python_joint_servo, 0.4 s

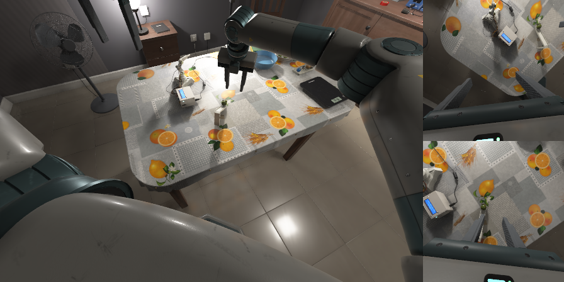R joints 92 -4 -93 69 -101 83 -109, 694 140 168, 25 1 -97, 5 -100 0, 52. L joints -26 125 25 94 121 -83 17, 543 513 353, 0 0 -100, 0 -100 0, 128. Torso joints 654. Camera 121 28 616, 51 19 -84, 36 -93 0
right.servo_j([1.602, -0.070, -1.615, 1.202, -1.764, 1.455, -1.904])
right.gripper.move(0.052)
left.servo_j([-0.448, 2.186, 0.428, 1.634, 2.112, -1.447, 0.299])
left.gripper.move(0.128)
torso.move(0.654)

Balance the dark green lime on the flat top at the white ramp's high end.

right.servo_j([1.483, -0.176, -1.666, 1.063, -1.902, 1.343, -1.908])
left.servo_j([-0.449, 2.185, 0.428, 1.636, 2.112, -1.445, 0.300])
torso.move(0.655)
